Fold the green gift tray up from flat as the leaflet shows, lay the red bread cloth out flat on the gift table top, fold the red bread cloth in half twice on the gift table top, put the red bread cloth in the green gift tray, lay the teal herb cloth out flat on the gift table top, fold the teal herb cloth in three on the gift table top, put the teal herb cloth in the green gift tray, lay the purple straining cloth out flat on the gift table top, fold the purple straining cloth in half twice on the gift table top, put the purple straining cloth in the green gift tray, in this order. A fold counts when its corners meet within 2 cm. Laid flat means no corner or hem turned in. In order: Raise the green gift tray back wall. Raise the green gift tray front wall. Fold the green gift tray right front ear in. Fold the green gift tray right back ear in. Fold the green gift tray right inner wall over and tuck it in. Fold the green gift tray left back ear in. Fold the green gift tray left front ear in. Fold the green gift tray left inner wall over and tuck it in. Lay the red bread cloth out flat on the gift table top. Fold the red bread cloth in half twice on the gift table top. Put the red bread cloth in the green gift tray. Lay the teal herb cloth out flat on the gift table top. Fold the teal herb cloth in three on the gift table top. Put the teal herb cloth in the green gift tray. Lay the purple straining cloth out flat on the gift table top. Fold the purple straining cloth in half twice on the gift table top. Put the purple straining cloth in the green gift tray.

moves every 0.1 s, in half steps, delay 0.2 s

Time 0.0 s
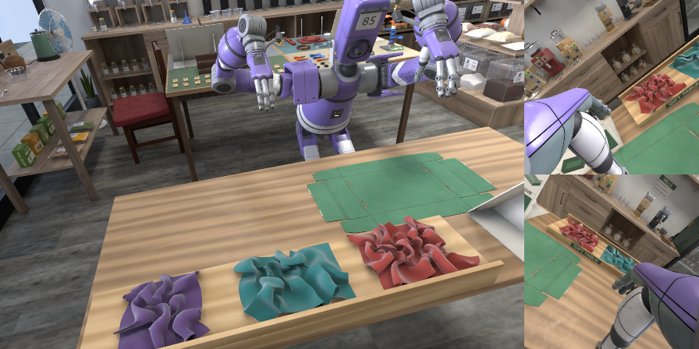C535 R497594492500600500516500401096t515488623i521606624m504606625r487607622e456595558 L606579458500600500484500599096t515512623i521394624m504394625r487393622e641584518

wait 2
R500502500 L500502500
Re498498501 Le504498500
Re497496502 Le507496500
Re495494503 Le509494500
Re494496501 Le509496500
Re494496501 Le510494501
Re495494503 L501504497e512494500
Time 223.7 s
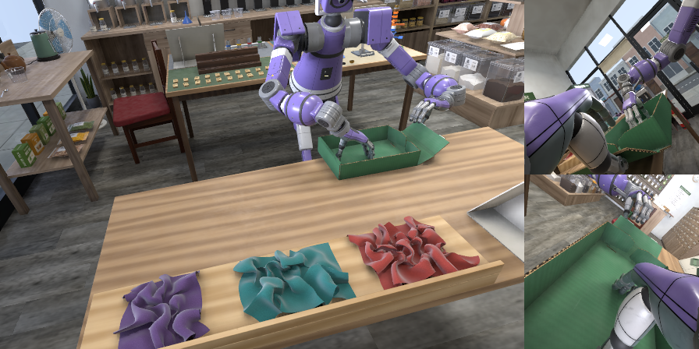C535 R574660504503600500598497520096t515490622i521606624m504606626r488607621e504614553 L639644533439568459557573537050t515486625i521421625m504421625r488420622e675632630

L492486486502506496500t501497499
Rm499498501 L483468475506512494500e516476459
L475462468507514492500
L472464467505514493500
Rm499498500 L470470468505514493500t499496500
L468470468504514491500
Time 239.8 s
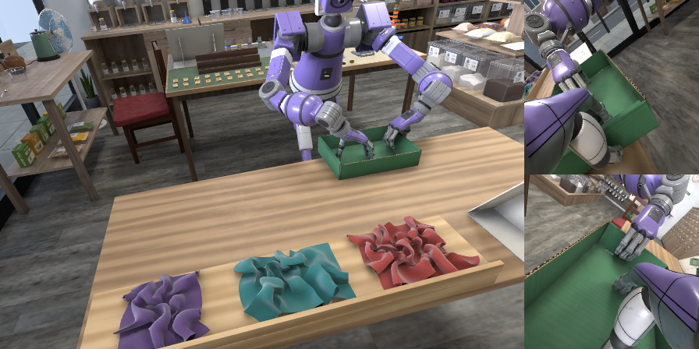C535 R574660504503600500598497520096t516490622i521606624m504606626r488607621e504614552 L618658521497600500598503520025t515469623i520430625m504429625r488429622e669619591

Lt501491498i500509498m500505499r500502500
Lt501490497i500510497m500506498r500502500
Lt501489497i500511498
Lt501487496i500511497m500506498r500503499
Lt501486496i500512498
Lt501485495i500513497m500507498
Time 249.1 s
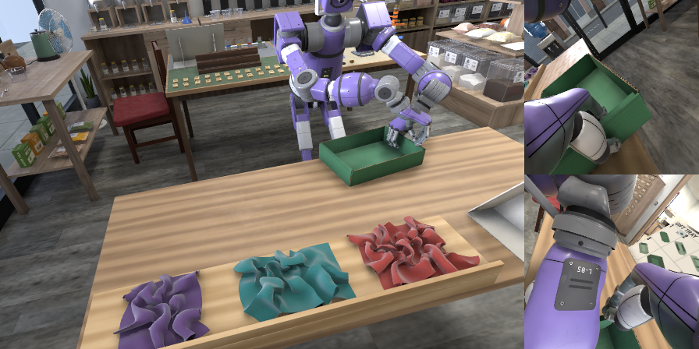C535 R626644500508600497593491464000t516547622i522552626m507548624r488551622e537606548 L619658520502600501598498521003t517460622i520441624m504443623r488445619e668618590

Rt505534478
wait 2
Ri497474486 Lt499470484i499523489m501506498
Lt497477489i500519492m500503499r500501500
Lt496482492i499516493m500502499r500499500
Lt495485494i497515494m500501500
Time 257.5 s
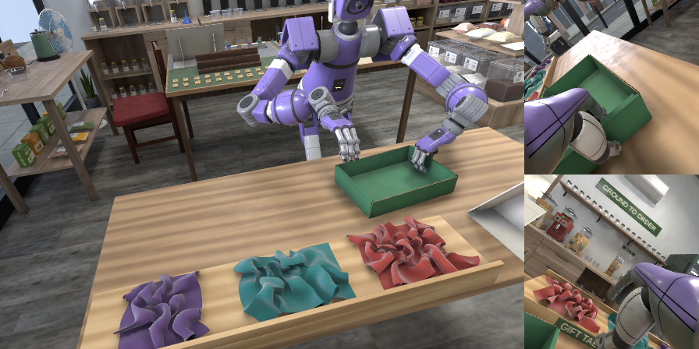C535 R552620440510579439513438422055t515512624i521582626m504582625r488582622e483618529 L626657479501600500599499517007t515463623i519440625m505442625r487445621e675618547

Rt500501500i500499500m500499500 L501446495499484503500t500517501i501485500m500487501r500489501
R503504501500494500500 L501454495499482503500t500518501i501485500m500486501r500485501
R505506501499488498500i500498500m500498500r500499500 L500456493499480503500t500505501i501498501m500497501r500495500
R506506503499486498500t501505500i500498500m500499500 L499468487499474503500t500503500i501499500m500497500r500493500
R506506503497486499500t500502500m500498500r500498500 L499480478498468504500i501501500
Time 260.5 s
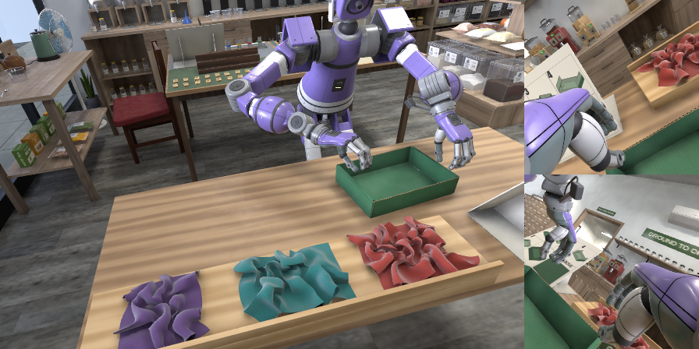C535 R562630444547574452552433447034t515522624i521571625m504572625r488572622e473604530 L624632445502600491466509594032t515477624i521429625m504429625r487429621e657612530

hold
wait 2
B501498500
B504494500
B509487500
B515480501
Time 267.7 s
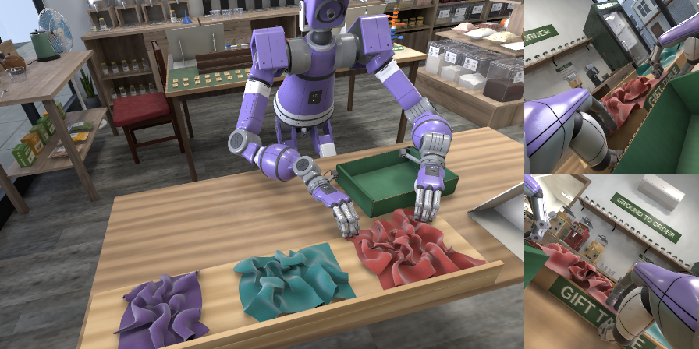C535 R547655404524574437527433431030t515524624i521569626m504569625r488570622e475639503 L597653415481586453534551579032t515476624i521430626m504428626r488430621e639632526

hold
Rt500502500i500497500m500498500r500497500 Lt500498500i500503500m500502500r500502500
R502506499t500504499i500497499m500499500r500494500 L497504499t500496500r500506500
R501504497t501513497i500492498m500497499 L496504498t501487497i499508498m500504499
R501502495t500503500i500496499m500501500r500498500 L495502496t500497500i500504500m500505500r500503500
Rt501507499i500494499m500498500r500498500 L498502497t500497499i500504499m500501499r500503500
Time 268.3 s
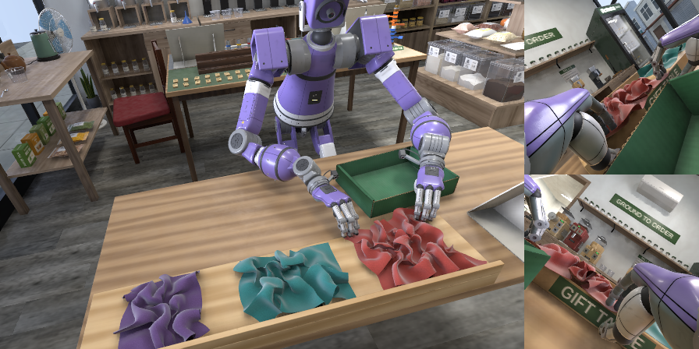C535 R547655404524574437527433431028t515526624i521568626m504569625r488567622e475639503 L597653415480585452533552579029t515474624i521431626m504430625r488432621e639632526

R501500497t499495502i500500501m500500501 L498502497t501487496i500510498m500504499
R502500496t500500501i500497501m500494501r500496500 L498500497500500500500t499500501i500503500m500504500r500504500
R501500495t499500501i500502500m500496500 L498500497t499502502i500503501m500503501r500503500
R502498496t500504500m500495500r500495500 L498500497t499505503i500502501m500504501r500505500
R502498496t500504500i500503500m500494500 L498498497502500499500t500499501i500504500
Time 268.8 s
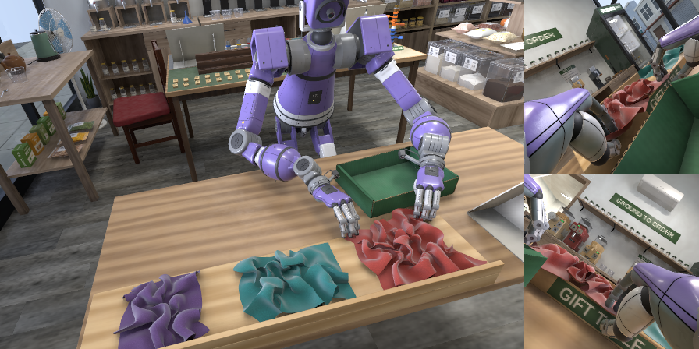C535 R547654403524574437527433431020t515531624i521566626m504567625r488562622e475639502 L596653414480585452533552579009t516461621i521439624m504435624r488438621e638632525

R502496496t500504500r500495500 L498498497t500496500i500505500m500504500r500505500
R501496497503500501500t500504500m500494500r500494500 L496498498502500499500t500495500i500505500m500505500r500505500
R502496499t500504500m500494499r500494500 L498498497503500498500t500496500i500505500m500505500r500505500
Rt500504500m500493499r500494499 L499498498t500496500i500506500m500505500r500505500
Rt500504500m500493499r500494499 Lt500495500i500507499m500505500r500505500
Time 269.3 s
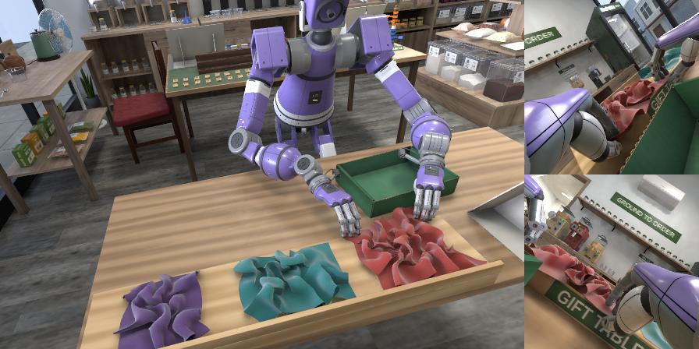C535 R548653402524575438527434430013t515536624i521568626m504560626r488555622e475638501 L596652413480586453533551579007t515464624i521443626m504441625r488444622e638632524

R499500498t500504500m500494499 Lt500495500i500508498m500505500r500505500
Rt500504500r500497500 Lt500493500m500506500r500504500
Rt500505500m500499499 Lt500492499m500506499
Rr500500501 Lt501493498i499504499m500503499
Rt500504500 Lt503476490i498515494m501509495
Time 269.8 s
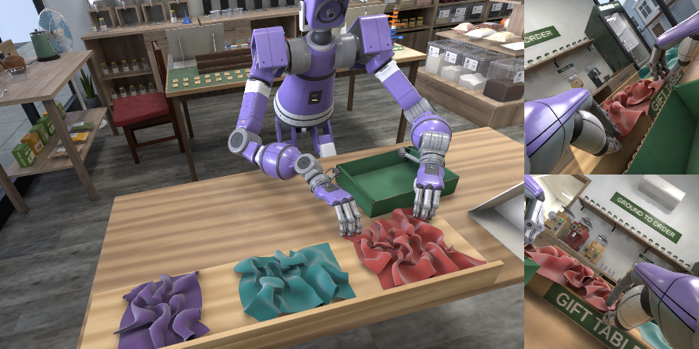C535 R548652402524575438527434430004t515542624i521568626m504555626r488548622e475637501 L596651413481586453534550580000t515461626i522448626m504446627r488452622e637632524

Rt500506498i500495499m501496499r500507500 Lt505461479i497524489m501513493
Rt500505497 L500506500501500502500t507455472i496529485m501516491
R500504500502500499500t500505497 Li495528485
Rt500505497i500497499m500495498r500502500
Rt500506498r500499499
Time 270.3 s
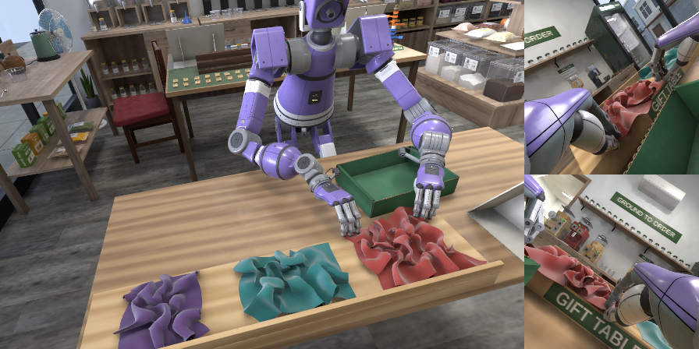C535 R548652402524575438527434430000t516546624i521564625m504555626r487553622e475637501 L595651413480586453533551580000t513457624i521448626m504447626r488453622e638632524

Rt500507497i499497499m500494497
R500500500t500508497i499497499 L499502498500500500500
Rt500509496i499496499
R499502498t500509496m501493497
Rt500510496i500495499
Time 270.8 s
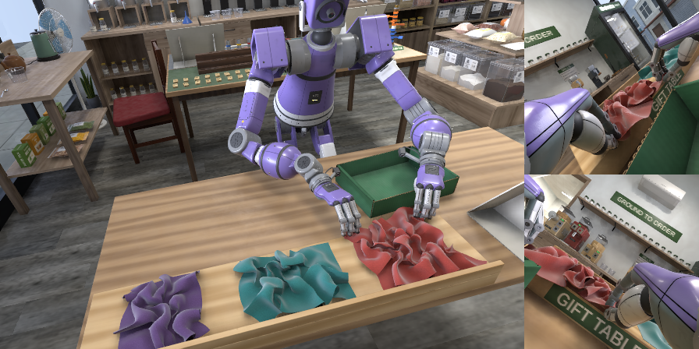C535 R548652402524575439527434430000t516548623i521563624m504555626r487553621e475637501 L596651413481586453533551580000t512455624i522449626m504447626r488453622e638632524

Rt500511495i500494498
Rt500512495m500493497r500499500
Rt501513494i500493498m500492497
Rt501514494
Rt501515493i500492497m501492496r500499500
Rt501516492i499491497m501492496
Rt501517492
Rt501517491i499490497m501491496
Rt501518491i499489497r500501500
Rt501519490
Rt502520489i499488496m501490495
Rt502521489i500487496r500499499
Rt502522488i500487495r501498499
Rt502523487i500486495
Rt502524487i499486495m500489495
Rt502525486i499485495
Rt502526485i498485494m501489494
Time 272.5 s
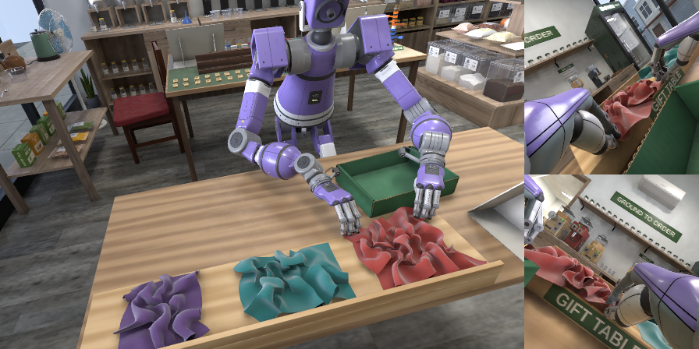C535 R548652402524575438527434430000t517550622i522562625m504554626r488551620e475637501 L596651413481586453533550580000t512455624i522449626m504447626r488453622e638632524

Rt503527484i498483493m502489494
R500502500r500499500 L499500498
R500490500503502501500t503528483i499482493 L502486499500496500500
R500474500503504501500t504529482i500481493m501488494 L503472498500492500500
R500462500503504501500t504530481r500499500 L503462498500492500500
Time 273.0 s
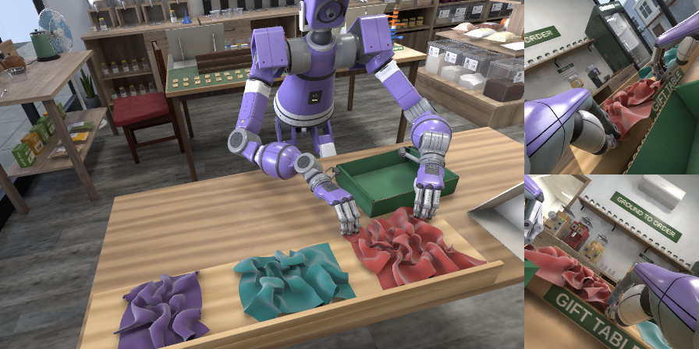C535 R548652402524575439527434430000t516551622i520563625m504553625r488550620e475637500 L596651413481586454533550580000t512455624i522449626m504447626r488453622e638632524

R498458501505504501500i499480492 L503460498500490500500
R496452500506504503500t504531480i498479492r500498499 L508452498500486500500
R492444498506506503500t504532479i498478491 L511446499500484500500
R489440497505506501500t504533478m501493495r500499500 L512442498500482500500
R487440498507506500500t504533478i498477491m501493496e490468474 L511442499498480501500
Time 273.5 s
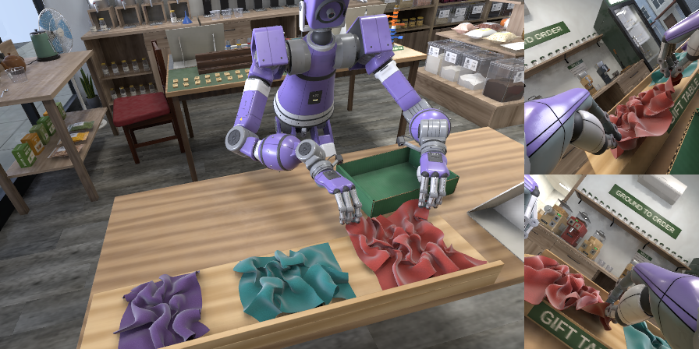C535 R547641402520578441525438426000t517552622i522563625m504547623r488548619e474633497 L597640413486587452525550583000t511454623i522450626m504447626r488453622e636632523

R487440498508506502500 L511442499500480500500
R487438498506506503500t505527481m501496498r500502501 L510442497499482498500t511461475
R488438495506506503500r500501500 L511440496499482498500
R488440495505506501500 L512442498500482500500t511461475
R490438499505504501500r500499500 L508438498500484500500
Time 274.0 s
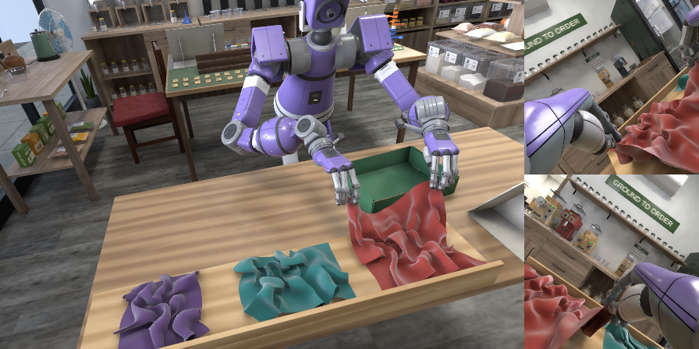C535 R543625402515582445522443421000t516559619i525562625m503544621r488548620e472625490 L601624412494586450510551586000t510454623i521452625m504446627r488453622e634630518

R491432500505502501500r500499500 L504434500500488500500
R493430500504502500500e503458473 L504430500500490500500
R495430499503504501500r500502500 L505430501500490500500
R493430500503504501500r500502501 L505430501500490500500
R493430500503502501500t505527482r500501500 L506430503500490500500
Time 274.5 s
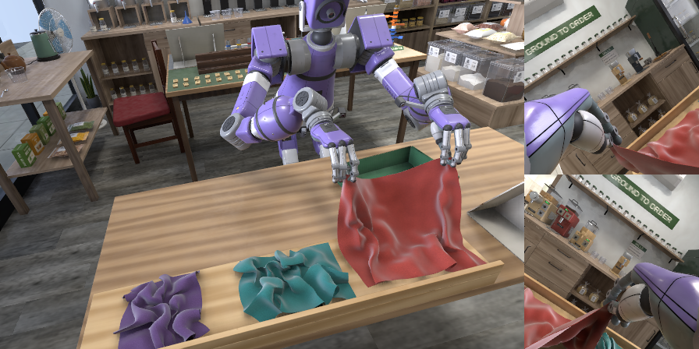C535 R541609402513585448520447418000t516559619i525562625m503544621r488548620e473616483 L603609412499586449500551586000t508451622i521456623m504445627r488453622e631624510

R493430500503502501500r500498499 L505430501502490499500
R495432499503502501500r500498499 L503432501500492500500t512465477
R495456499503502501500t505526481 L501456502500494500500
R497484499t505526481i495477490r500499500
hold
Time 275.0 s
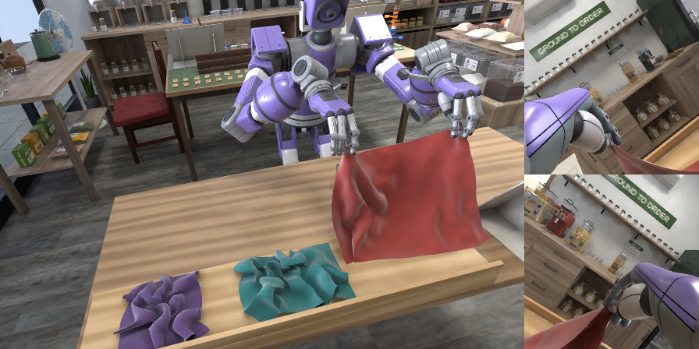C535 R539590402511586450519449416000t516560619i525563625m503544621r488548619e476606477 L604590412504586450493550586000t508451622i521456623m504445627r488453622e629614502

Rr500500501
R500500500i499476490m502495498r500502501
hold
Rm501494497r500503501
Rr500500499
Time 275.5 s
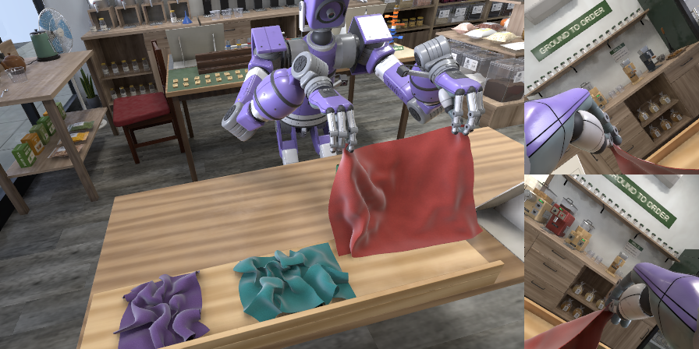C535 R539588401510586451518450416000t516560619i523563625m505546622r488548620e477604476 L604588412504586450492550586000t508451622i521456623m504445627r488453622e629613501

Ri495477490r500498499
Rr500497499
hold
Rr500501500
Rr500503501
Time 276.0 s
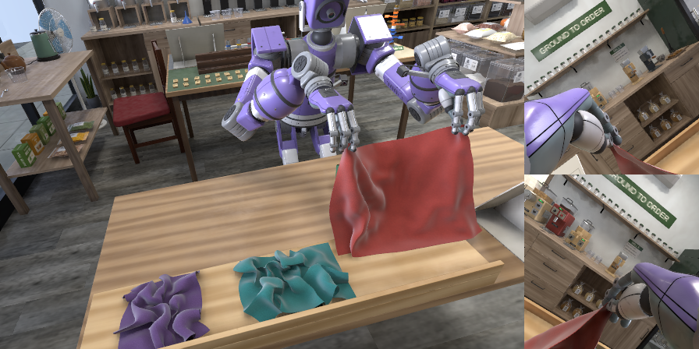C535 R539588401510586451518450416000t519560620i527562625m506546623r488547620e477604476 L604588412504586450492550586000t508451622i521456623m504445627r488453622e629613501

hold
Rr500498499
hold
hold
Rr500500501
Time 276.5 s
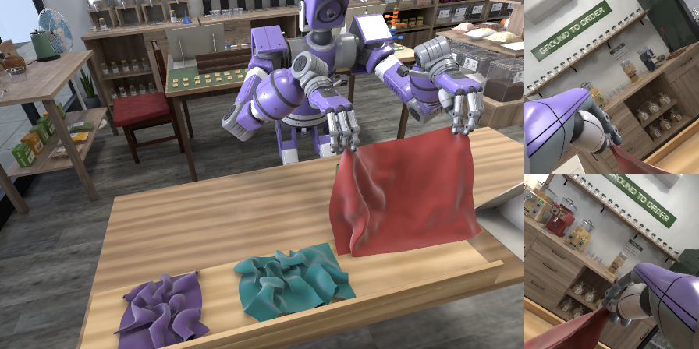C535 R539588401510586451518450416000t519560620i527562625m506547623r488548620e477604476 L604588412504586450492550586000t508451622i521456623m504445627r488453622e629613501

Rr500501501
Rr500502501
R498490497r500503501 L505490497
R492472493500502500500 L510470494500496500500
R488458491500504500500r500499500 L516458491500494500500
R487456489500504500500r500498499e503466489 L516454491500494500500
R486454487500506500500 L516454491500492500500
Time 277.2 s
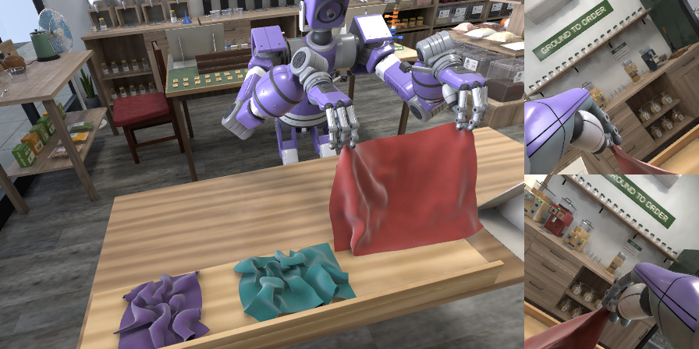C535 R538585400510586451517450415000t519560620i527562625m506547623r488550621e477603475 L606584411505586450490550586000t508451622i521456623m504445627r488453622e629611500

R484454488500506500500r500501500 L516454491499492498500
R484456488r500501500 L516454488
R485458486 L516456488498498501500
R486460480r500498499 L515458487
R486458480 L517460486
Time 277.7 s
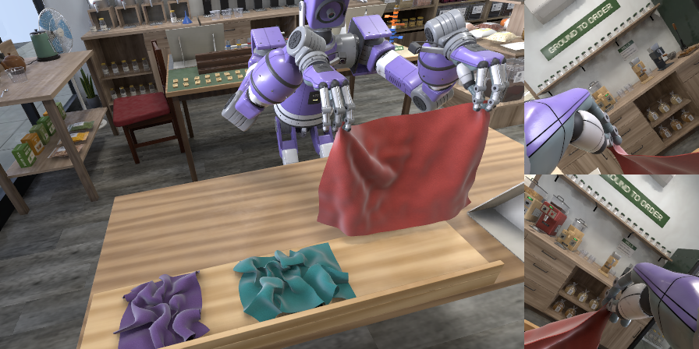C535 R534573397508587451515450415000t519560620i527562625m506547623r488549620e478594473 L610572409508586450487550585000t508451622i521456623m504445627r488453622e628601495

R487460482 L517460486
R487460482r500500501 L517460486
R490468487r500501501 L515468489
R496484493r500502501 L509484495
Rr500503501 L502496499
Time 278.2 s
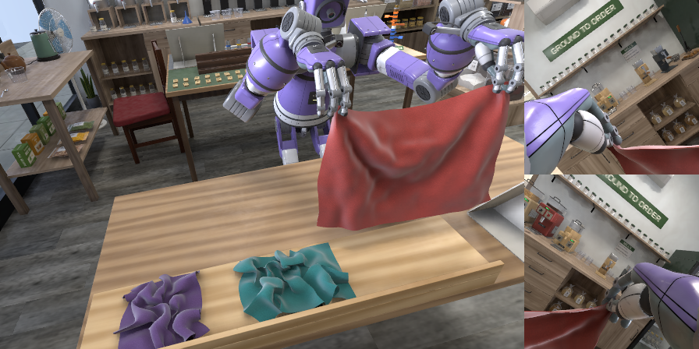C535 R530563393508587451515450415000t519560620i527562625m506547623r488547619e481586471 L614562405508586450486551585000t508451622i521456623m504445627r488453622e627591492

R500500500
Rr500500499
Rr500498499
Rr501497498 B500499500
B499496500
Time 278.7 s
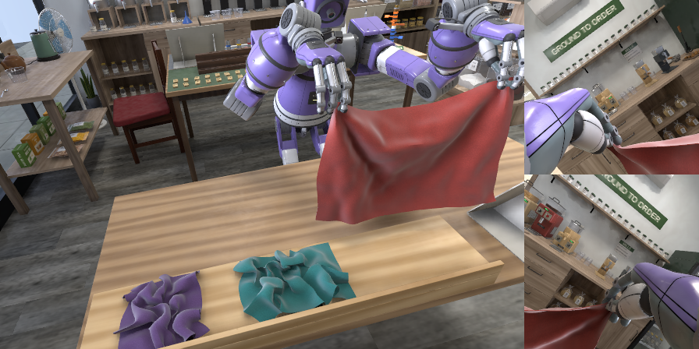C535 R530561392508586450515450415000t519560620i527562625m506547623r488549620e481585471 L615560404508586450486551585000t508451622i521456623m504445627r488453622e627589492

Rr500498499 B498492501
Rr499500500 B497488501
B497485501
B496482502
B495479502
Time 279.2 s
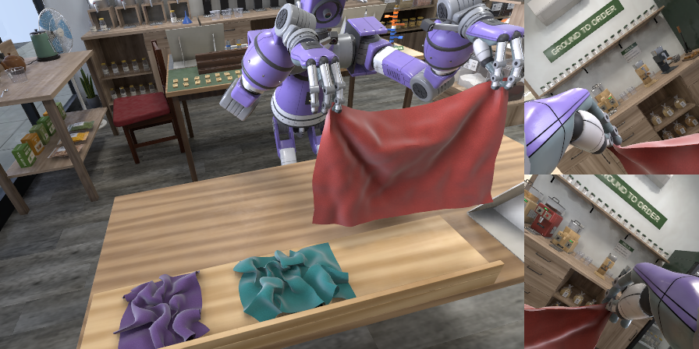C535 R527561392508586450515450415000t519560620i527562625m506547623r488547619e478585471 L612560405508586450486551585000t508451622i521456623m504445627r488453622e624589492

Rr501500500 B495475502
B494473502
Rr501499500 B494471503
B493469503
B493466503
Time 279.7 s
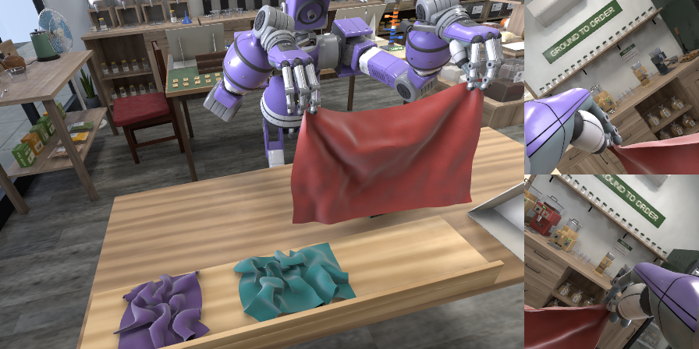C535 R515561392508586450515450415000t519560620i527562625m506547623r489547619e467585471 L600560406508586450485551585000t508451622i521456623m504445627r488453622e612589493

B492464503
B492463504
B492462504
B492461504
B491460503
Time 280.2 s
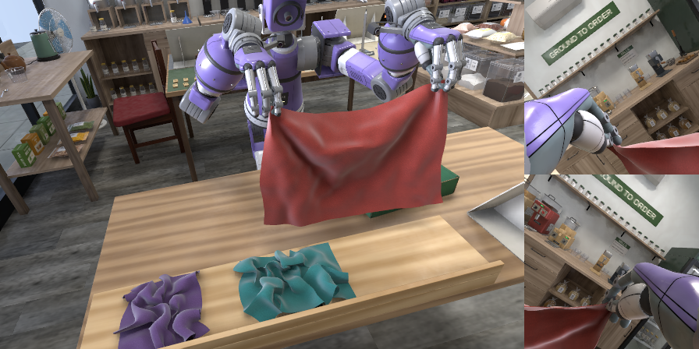C535 R498561393509586451516450415000t519560620i527562625m506547623r489546619e449585471 L583560408509586450484551585000t508451622i521456623m504445627r488453622e595589495

B491461503
B492461504
B492462504
B492462504
B492463503
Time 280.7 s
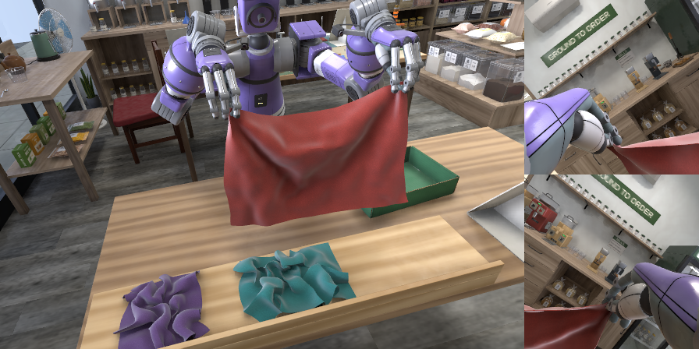C535 R479561393510586451518450415000t519560620i527562625m506547623r489546619e429585470 L564560409510586450483551584000t508451622i521456623m504445627r488453622e574589497

B492464503
B492466503
B493468503
B494470503
B494472503
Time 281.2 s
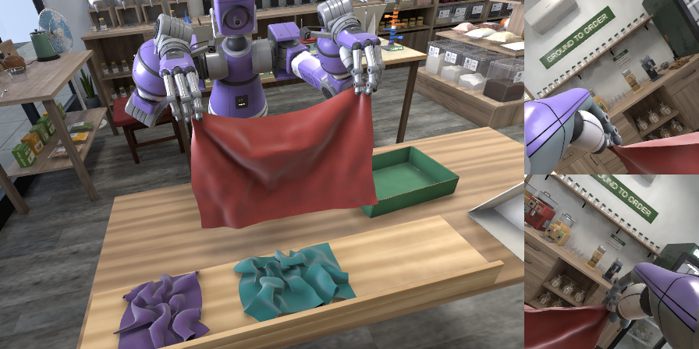C535 R461561394510586451519450416000t519560620i527562625m506547623r489546619e410585470 L546560410510586450482551584000t508451622i521456623m504445627r488453622e555589498

B494475502
B495479502
B496482502
B497485501
B498488501
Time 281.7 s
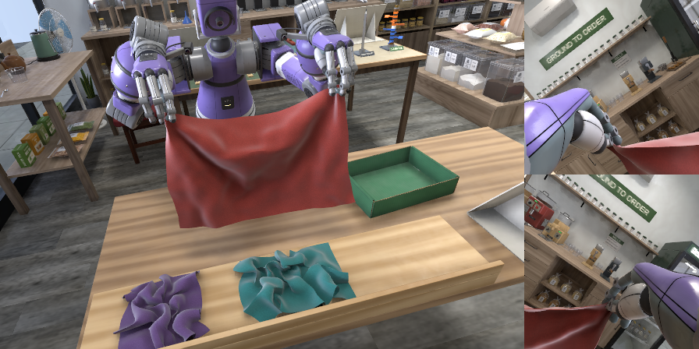C535 R449561394511586451519450416000t519560619i527562625m506547623r489546619e397585469 L533560411511586450481551584000t508451622i521456623m504445627r488453622e541589499

B498491501
hold
hold
hold
hold
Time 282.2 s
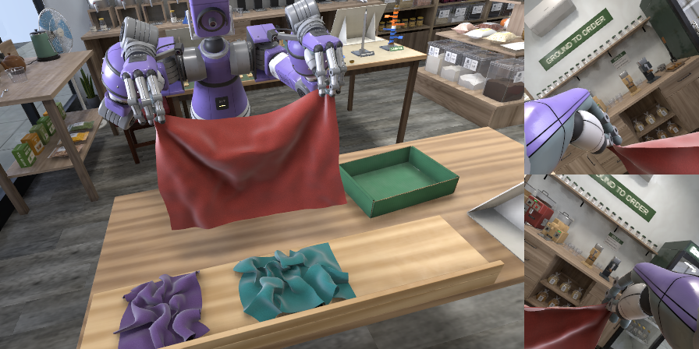C535 R445561393511586451520450416000t519560619i527562625m506547623r489546619e391585469 L529560411511586450481551584000t508451622i521456623m504445627r488453622e536589499

hold
hold
hold
hold
hold
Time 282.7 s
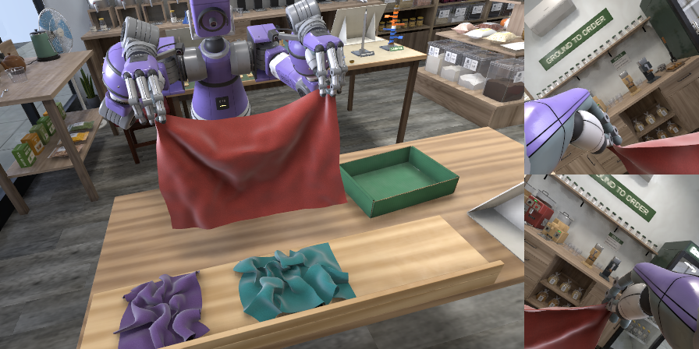C535 R445561393511586451520450416000t519560619i527562625m506547623r489546619e392585469 L529560411511586450481551584000t508451622i521456623m504445627r488453622e536589499

hold
hold
hold
hold
hold
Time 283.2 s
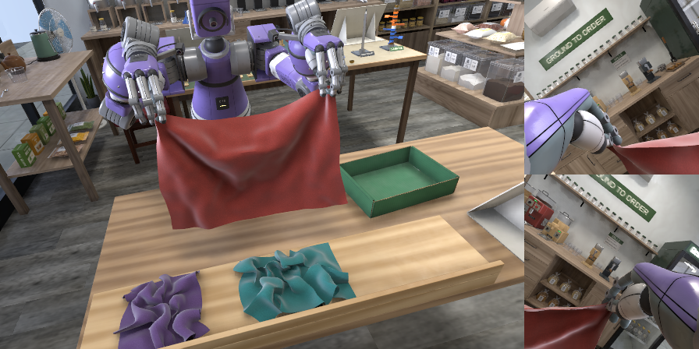C535 R445561393511586451520450416000t519560619i527562625m506547623r489546619e392585469 L529560411511586450481551584000t508451622i521456623m504445627r488453622e536589499

hold
R496526498 L502526499
R493552492 L505554497
R491564489 L507568496
R494560490 L506564499
R492560491 L506562499503500501500
